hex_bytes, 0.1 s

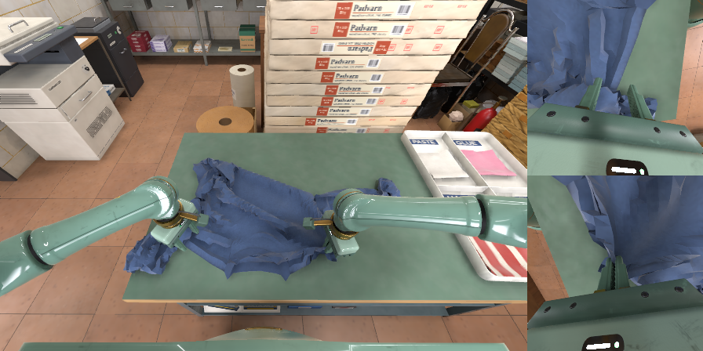R 187 612 241, -5 100 -1, -17 0 98, 4. L -216 589 259, 7 100 -1, -43 2 -90, 46. Base. Head 0 50. Camera 1469, 0 77 64, 100 0 0

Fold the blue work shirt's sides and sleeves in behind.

800800800800800800FB87FC80187D7E87FC84B93F800800800800800
